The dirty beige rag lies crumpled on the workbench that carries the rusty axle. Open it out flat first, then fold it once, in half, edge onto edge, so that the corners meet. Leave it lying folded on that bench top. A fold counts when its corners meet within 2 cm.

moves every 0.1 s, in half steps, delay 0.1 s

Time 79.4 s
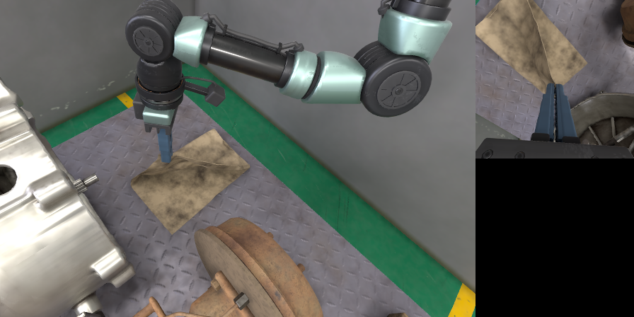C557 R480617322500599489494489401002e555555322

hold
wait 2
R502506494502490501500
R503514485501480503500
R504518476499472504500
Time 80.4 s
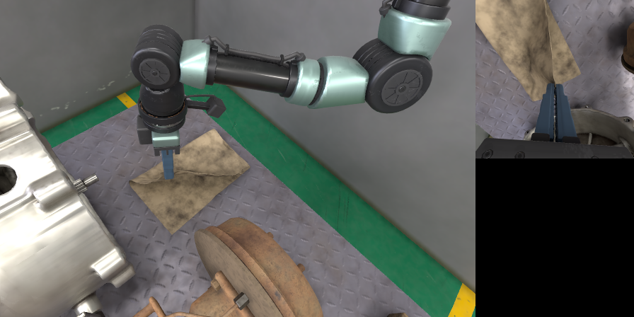C557 R482624314500599490527490404002e557556325

R505524472499464504500e503502507
R505530472499464504500e499502509
R505534474499464504500e496504514
R504536476499464504500e493506517
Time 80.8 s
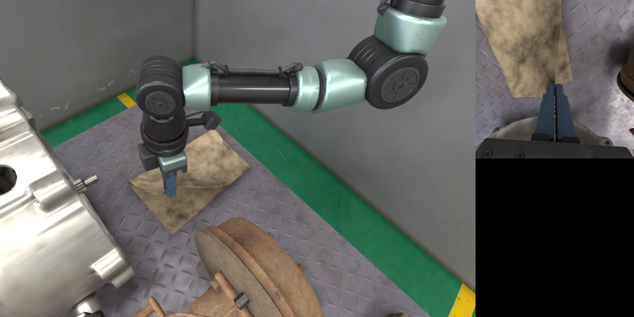C557 R483630309500599490553491416002e557557328

R505540474499466504500e489506519
R504542476501472503500e487504520
R503542478499478502500
R502544482499486502500
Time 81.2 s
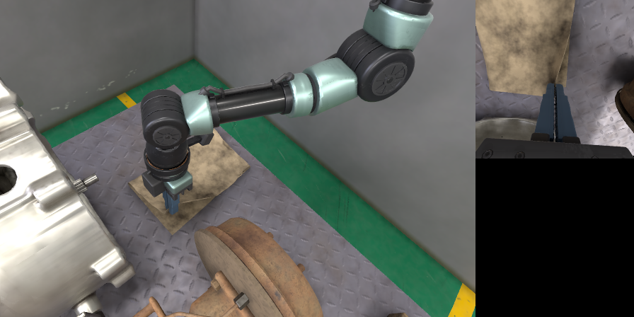C557 R484639303500599490570493429002e553558333

R503542485
R501530488
R500520493
hold
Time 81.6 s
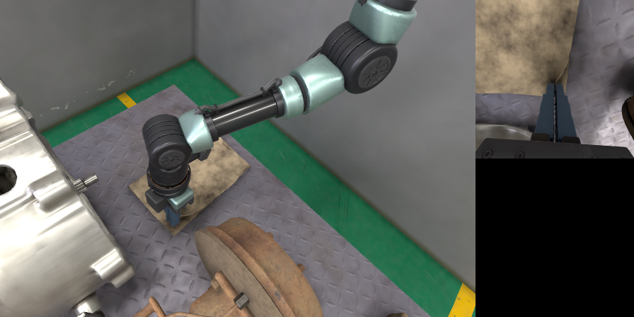C557 R484647301500599490572493431002e550559336

R501502498
hold
hold
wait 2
R500500500500500500510
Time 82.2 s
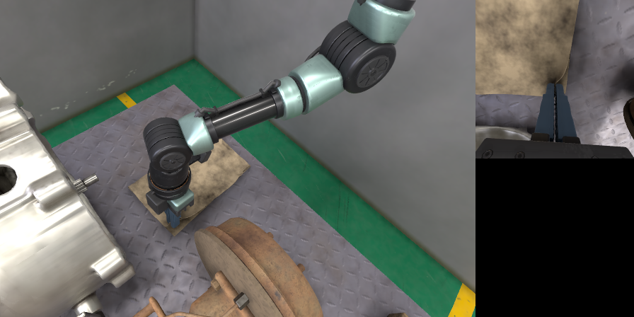C557 R484647301500599490572493431002e550559336

hold
hold
hold
R500498500500500500506
